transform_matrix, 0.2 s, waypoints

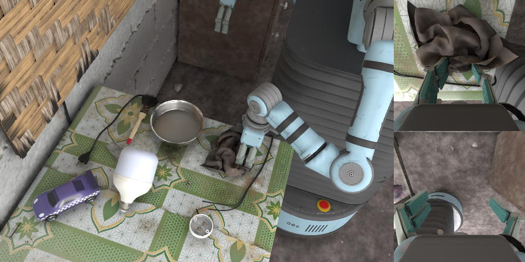R 454 -213 -11, 0 0 -100, 0 -100 0, 120. L 243 326 19, 1 -1 -100, 0 -100 1, 55. Camera 244 949 949, 13 -56 -82, -95 -32 7
right matrix: 1.000 0.001 0.001 0.454 0.001 -1.000 0.002 -0.213 0.001 -0.002 -1.000 -0.011; gripper: 0.120
left matrix: 1.000 -0.002 0.007 0.243 -0.002 -1.000 -0.012 0.326 0.007 0.012 -1.000 0.019; gripper: 0.055

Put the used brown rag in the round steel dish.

right matrix: 1.000 0.000 0.000 0.454 0.000 -1.000 0.000 -0.212 0.000 0.000 -1.000 -0.011
left matrix: 1.000 -0.001 0.004 0.256 -0.001 -1.000 -0.011 0.338 0.004 0.011 -1.000 0.015; gripper: 0.054
